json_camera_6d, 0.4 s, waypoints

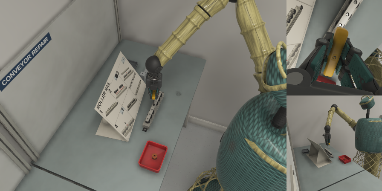R 59 -9 1419, 3 60 80, 99 6 -8, 16. Base. Camera 2128, -2 -62 -78
{"arm": {"position": [0.059, -0.009, 1.419], "rotation": [0.102, -0.796, 0.597, 0.994, 0.065, -0.084], "gripper": 0.016}, "base": [0.000, 0.000, 0.000]}

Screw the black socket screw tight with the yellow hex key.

{"arm": {"position": [0.059, -0.013, 1.413], "rotation": [0.255, -0.779, 0.572, 0.966, 0.182, -0.181], "gripper": 0.000}, "base": [0.000, 0.000, 0.000]}
